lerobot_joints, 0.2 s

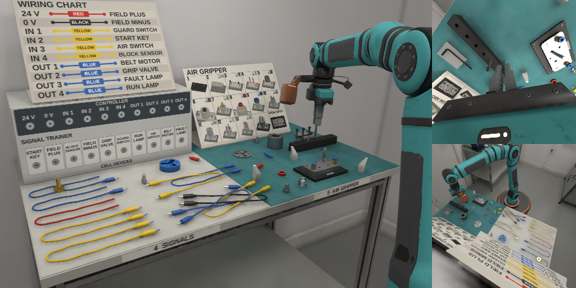R joints 6 9 92 0 79 -91, 746 -68 117, 0 0 -100, -100 7 0, 6. Base. Camera -397 497 485, 92 -17 -35, -17 -98 2
{"j1.pos": 5.6, "j2.pos": 8.9, "j3.pos": 91.7, "j4.pos": 0.0, "j5.pos": 79.0, "j6.pos": -91.5, "grip.pos": 6, "forward.pos": 0.0, "left.pos": 0.0, "turn_left.pos": 0.0}

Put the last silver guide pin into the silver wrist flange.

{"j1.pos": 3.6, "j2.pos": 2.3, "j3.pos": 99.9, "j4.pos": 0.1, "j5.pos": 77.6, "j6.pos": -89.5, "grip.pos": 0, "forward.pos": 0.0, "left.pos": -0.1, "turn_left.pos": 0.0}
